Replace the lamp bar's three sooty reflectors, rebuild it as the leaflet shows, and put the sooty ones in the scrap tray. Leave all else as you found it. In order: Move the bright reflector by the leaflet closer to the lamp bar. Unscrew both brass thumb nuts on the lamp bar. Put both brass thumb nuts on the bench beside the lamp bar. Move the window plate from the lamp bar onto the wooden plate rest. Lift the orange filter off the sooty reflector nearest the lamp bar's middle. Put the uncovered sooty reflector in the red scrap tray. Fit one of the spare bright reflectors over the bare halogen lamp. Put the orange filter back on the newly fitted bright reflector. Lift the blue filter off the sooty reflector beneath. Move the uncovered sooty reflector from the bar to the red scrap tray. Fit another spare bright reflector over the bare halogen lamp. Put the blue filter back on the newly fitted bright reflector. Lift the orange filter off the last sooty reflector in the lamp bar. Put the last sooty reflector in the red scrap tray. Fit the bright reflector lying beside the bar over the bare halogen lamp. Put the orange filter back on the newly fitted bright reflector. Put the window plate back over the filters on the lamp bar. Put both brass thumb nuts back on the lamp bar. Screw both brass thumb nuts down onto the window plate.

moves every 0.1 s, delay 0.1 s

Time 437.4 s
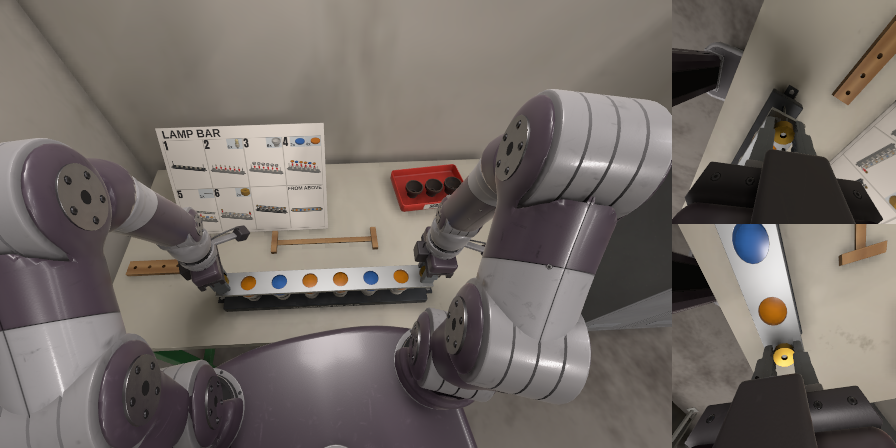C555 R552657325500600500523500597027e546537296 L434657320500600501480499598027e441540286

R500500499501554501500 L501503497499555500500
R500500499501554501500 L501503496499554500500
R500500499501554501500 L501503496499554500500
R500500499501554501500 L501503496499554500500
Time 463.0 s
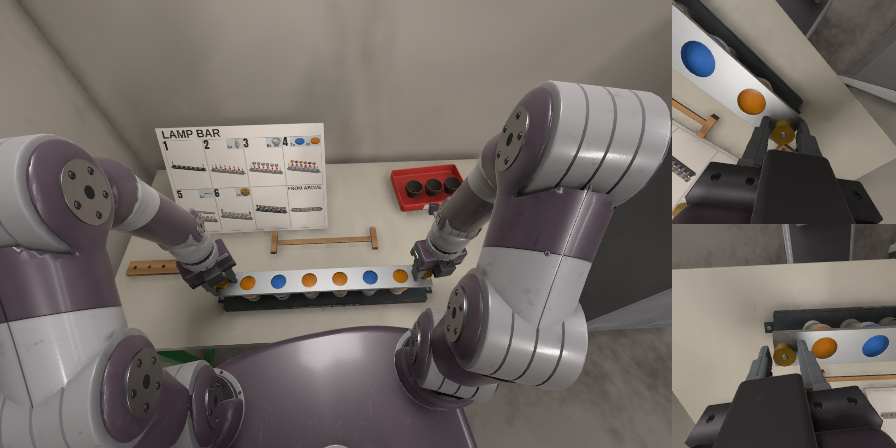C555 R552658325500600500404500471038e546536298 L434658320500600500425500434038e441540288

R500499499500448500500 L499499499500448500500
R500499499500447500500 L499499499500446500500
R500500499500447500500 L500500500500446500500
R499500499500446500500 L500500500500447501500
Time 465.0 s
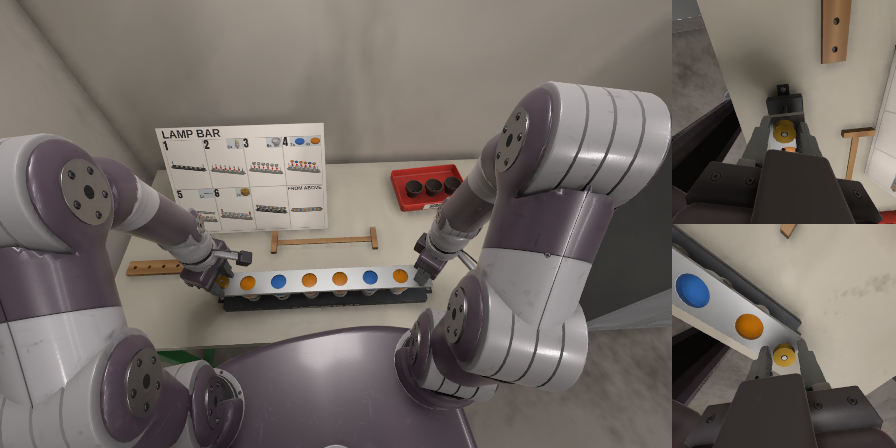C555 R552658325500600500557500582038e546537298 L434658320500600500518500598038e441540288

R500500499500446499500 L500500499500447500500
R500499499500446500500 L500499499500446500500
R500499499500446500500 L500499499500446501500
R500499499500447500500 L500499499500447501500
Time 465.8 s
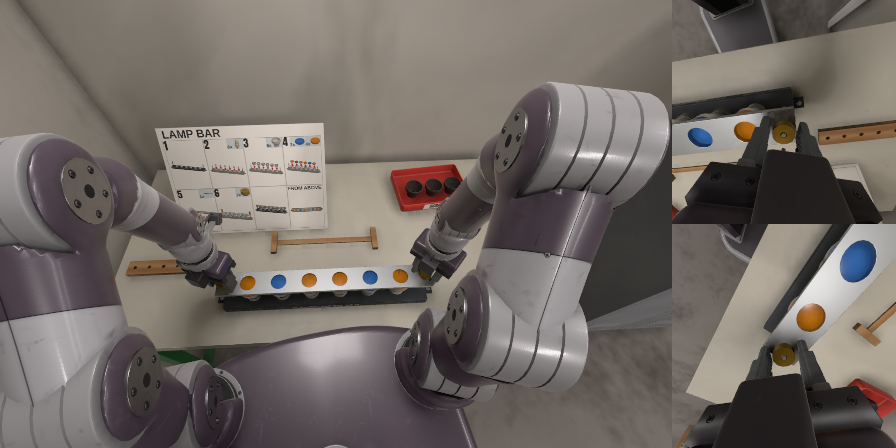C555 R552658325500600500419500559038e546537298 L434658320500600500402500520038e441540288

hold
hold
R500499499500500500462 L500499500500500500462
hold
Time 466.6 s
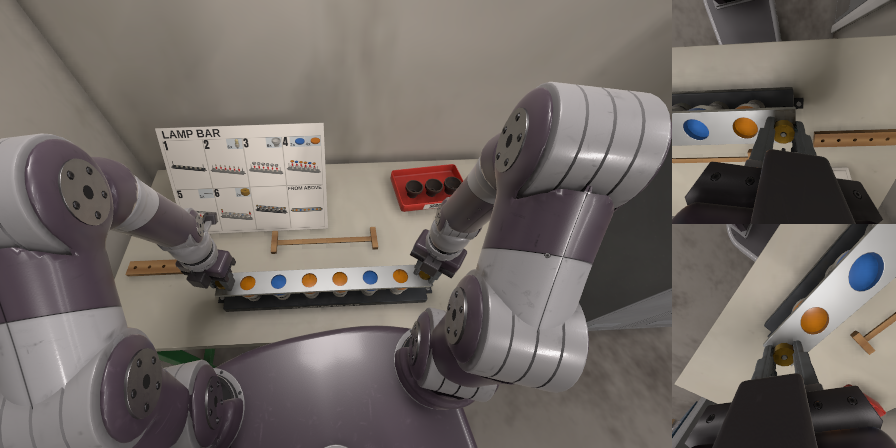C555 R552658325500600500418500558027e546537298 L434658320500600500402500519027e441540287

R500500499500544501500 L500500499500543500500
R500500499500554501500 L500500499500554500500
R500500499500556501500 L500500499500556500500
R499500499500556501500 L501500499500556500500
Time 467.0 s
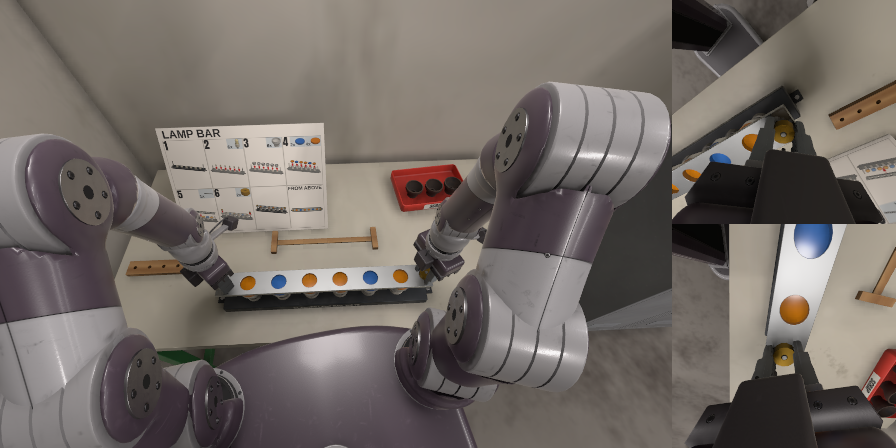C555 R552658325501600500477500597027e546537298 L434658320500600500439500579027e441540287

R499500500501556501500 L501500499500556500500
R499500500501556501500 L501500499500556500500
R499500500501557501500 L501500499500556500500
R499500500501557501500 L501500499500556500500
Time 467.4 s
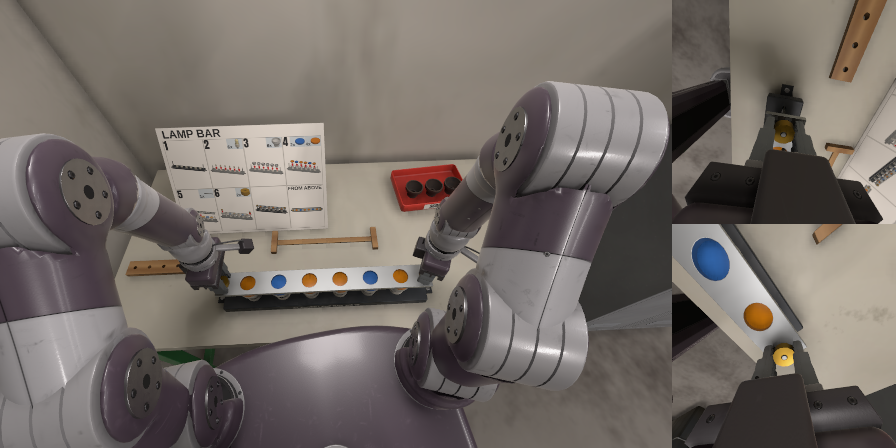C555 R552658325501600499556500583027e546537299 L434658320500600500516500599027e441540288

R499500500501556501500 L501500498500557500500
R500500500502556501500 L501500498500556500500
R500500500502556501500 L501500498500556500500
R500500500501557501500 L501500498500556500500
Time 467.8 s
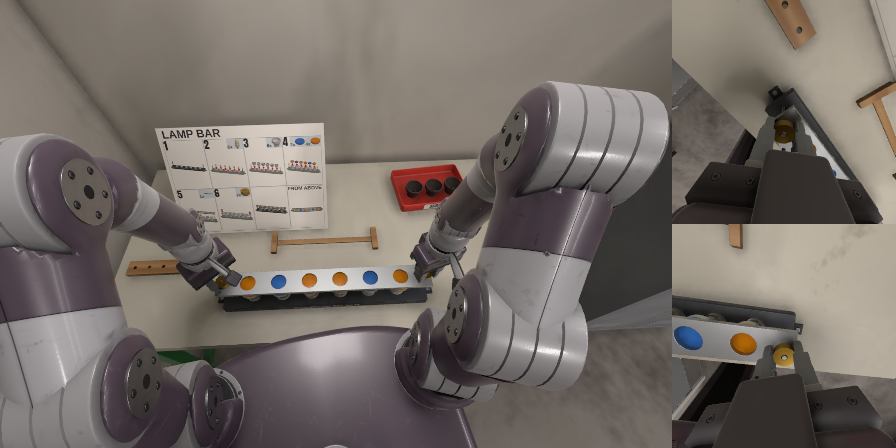C555 R552658325500600499599500516027e546537298 L434658320500600500583500555027e441540287

R500500500501556501500 L501500498500556500500
R500500500501556500500 L500500498500557499500
R500500500501556500500 L500500498500556499500
R500500500501557500500 L500500498500556500500
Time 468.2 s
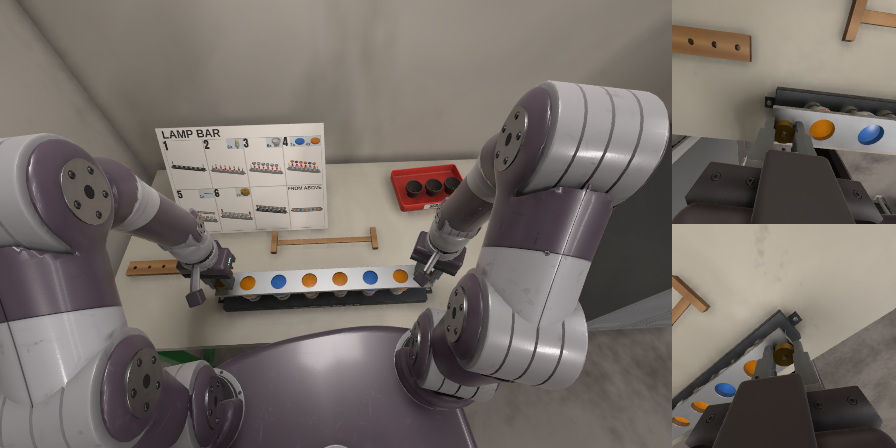C555 R552658325500600499579499439027e546537299 L434658320500600500597500477027e441540288

R500500500501557500500 L500500498500556500500
R500500500501556500500 L500500498500556500500
R500500500501552500500 L500500498500553500500
R500500500501534500500 L500500498500535500500
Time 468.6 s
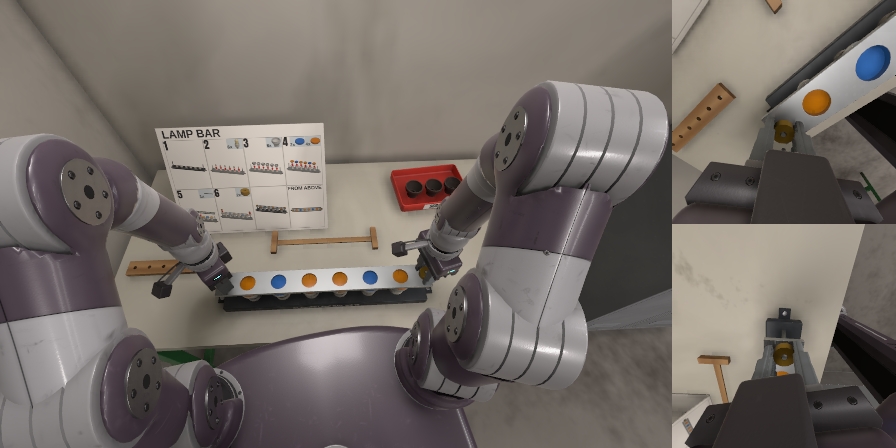C555 R552658325500600499512499401027e546537299 L434658320500600501553501415029e441540287

R500500500501514500500 L500500499499516500500
hold
L501500499
R500500500501501500519 L501500499500501500517
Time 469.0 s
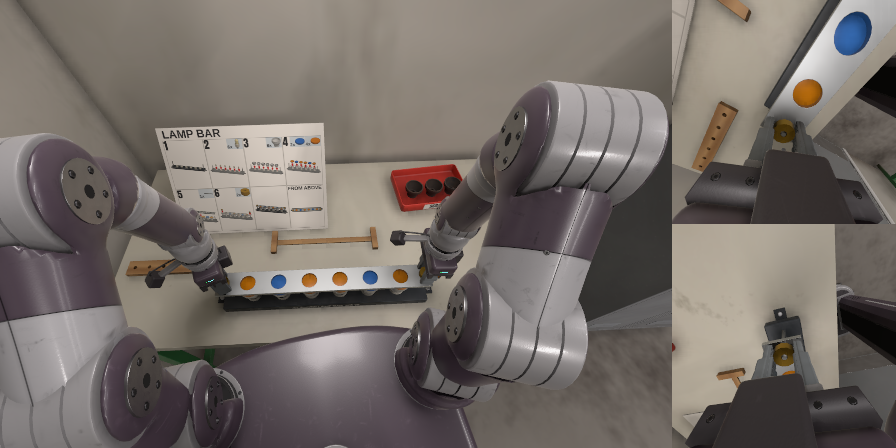C555 R552658325500600499500499400027e546537299 L434658320500600500542500409029e441540288

hold
hold
R500499499
R500497499 L500497499
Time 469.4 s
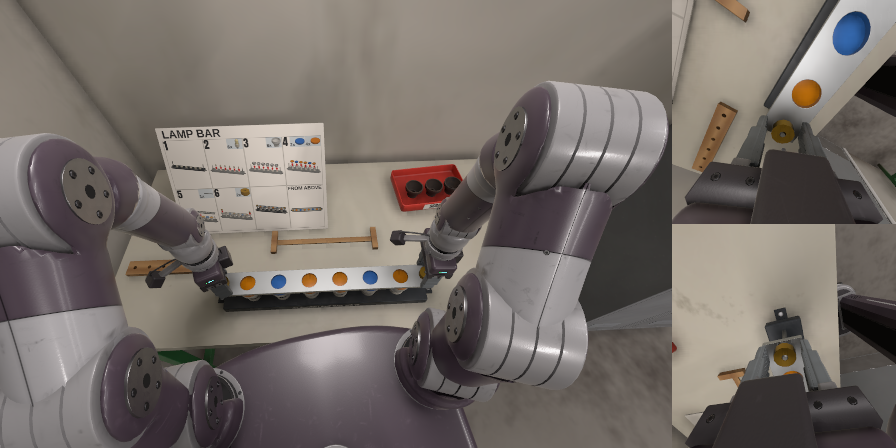C555 R552658325500600500499500400046e546537299 L434658320500600500541500409046e441540288

R500488499 L500485499
R501478499500499500511 L498473500500501500516
R506474498500494500500 L492469498500507500500
R511476497500489500516 L484471496500513499518
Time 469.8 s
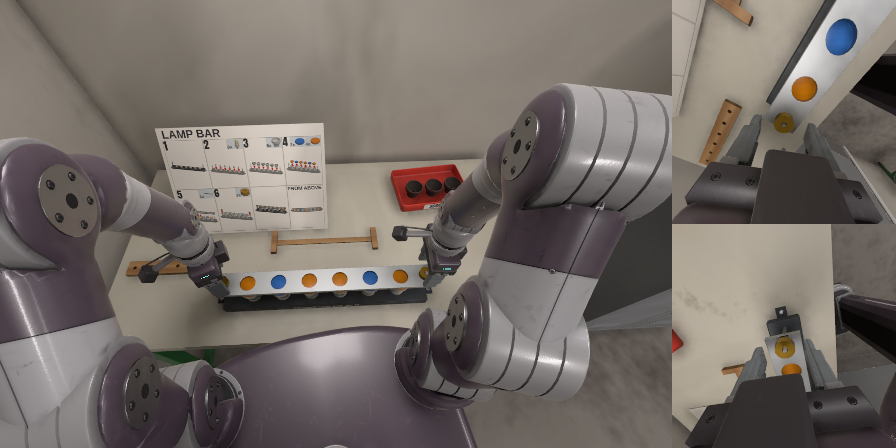C555 R553651325500600500503500400057e545533291 L433649320500600500537500407062e442536281

R516478497500486500500 L477473495500517499500
R520480497500484500513 L472475495500519500514
R523481497499483499500 L472478495500518501500
R524481497499483499510 L475481495500515501500
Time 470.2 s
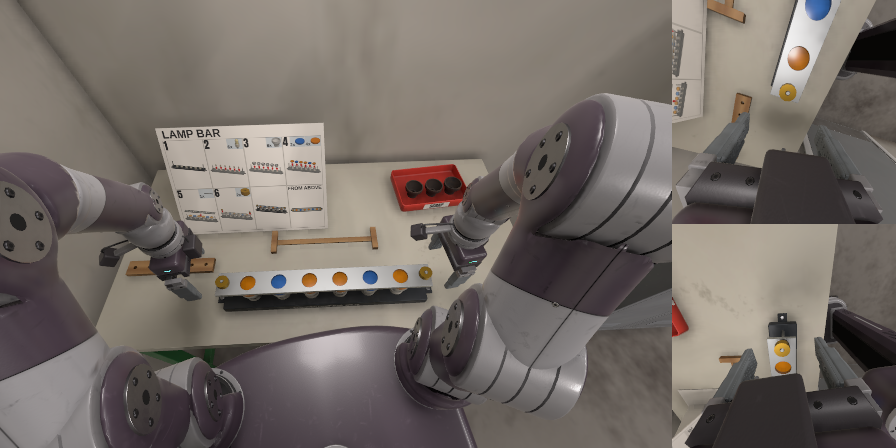C555 R560644324499600501522501402084e545531285 L424640318501600501515500401094e441533274

R522483497500485499500 L485488497500509501500
R519485497500487499500
R512491498499492499500 L499500499499501500500
hold
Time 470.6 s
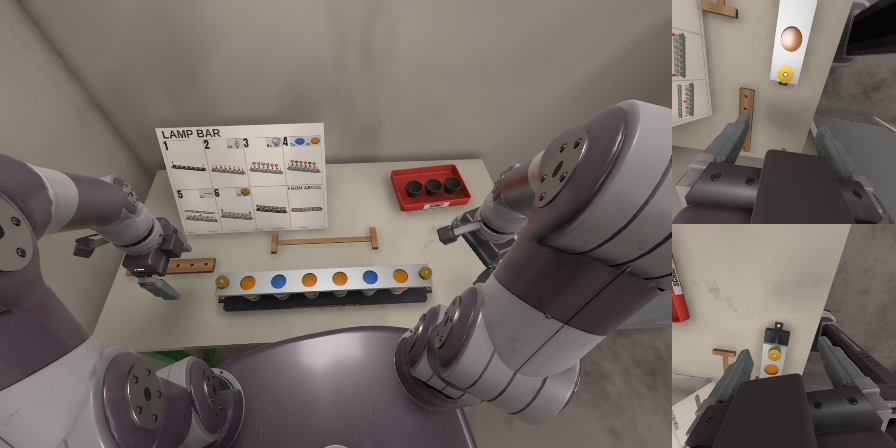C555 R568637323500600500541501409094e544530281 L419636317500600500504500400094e440532272

hold
hold
L500499500
hold
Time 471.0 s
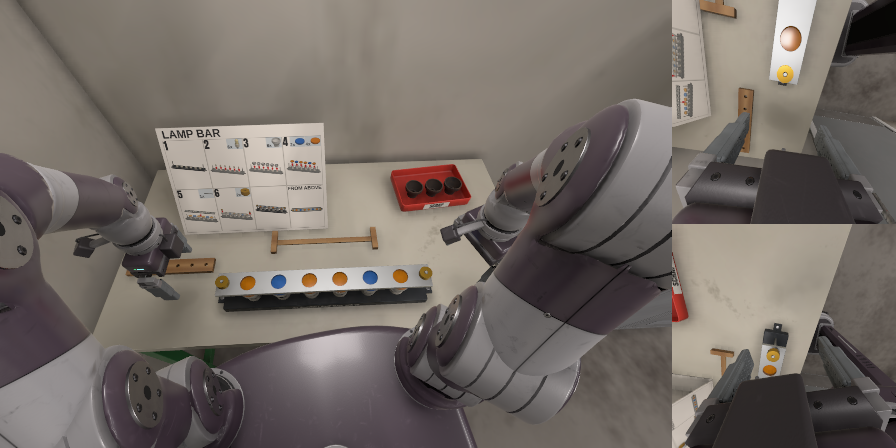C555 R568637323500600500542500409094e545530281 L419636317500600500504500400094e440532272

hold
hold
hold
hold
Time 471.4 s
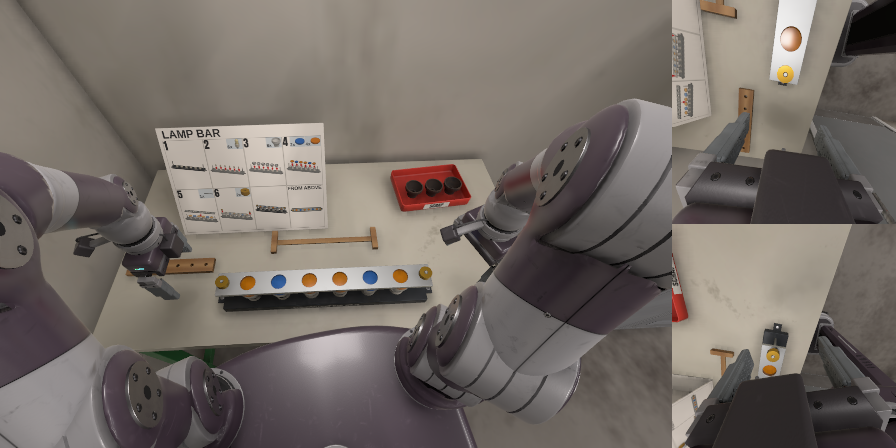C555 R568637323500600500542500409094e544530281 L418636317500600500504500400094e440532272

hold
hold
hold
hold
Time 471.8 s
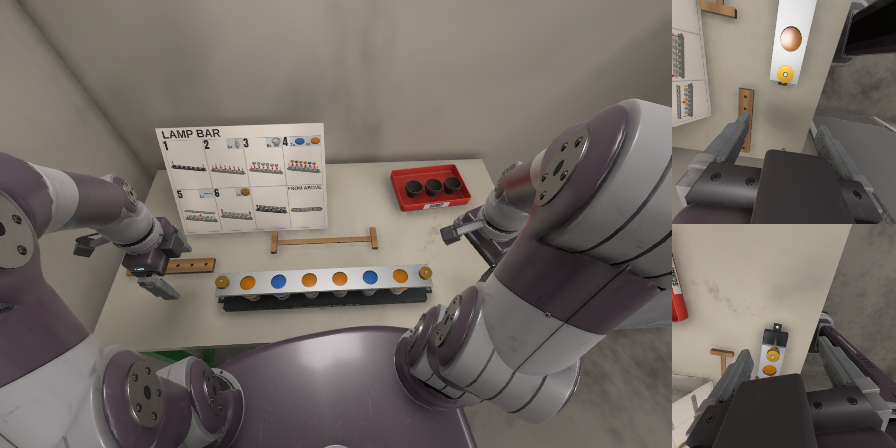C555 R568637323500600500542500409094e545530281 L418636317500600500504500400094e440532272

done
